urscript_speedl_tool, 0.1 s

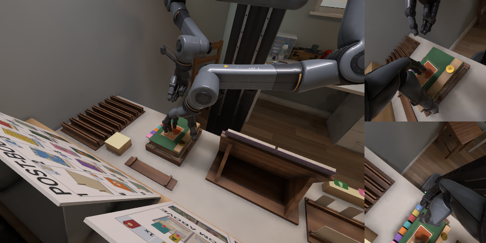R -21 382 624, -35 76 -55, 28 64 71, 18, tips 13 19 123, 24 55 124, 6 53 124, -14 43 56. L 33 421 450, 10 98 -15, 73 -17 -66, 93, tips 16 8 123, 29 -102 124, 6 -102 125, -18 -102 121. Base. Camera 513, 5 64 77, 100 -8 0

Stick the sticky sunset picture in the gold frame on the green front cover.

speedl(in_tool([0.000, 0.000, 0.000, 0.00, 0.00, 0.00]), a=5) # right
rq_move(208) # right
set_thumb([0.000, 0.000, 0.000]) # right
set_index([0.000, 0.000, 0.000]) # right
set_middle([0.000, 0.000, 0.000]) # right
set_ring([0.000, 0.000, 0.000]) # right
speedl(in_tool([0.013, 0.044, 0.032, 0.00, 0.00, 0.00]), a=5) # left
rq_move(7) # left
set_thumb([0.000, 0.000, 0.000]) # left
set_index([0.000, 0.000, 0.000]) # left
set_middle([0.000, 0.000, 0.000]) # left
set_ring([0.000, 0.000, 0.000]) # left
set_base([0.000, 0.000, 0.00])
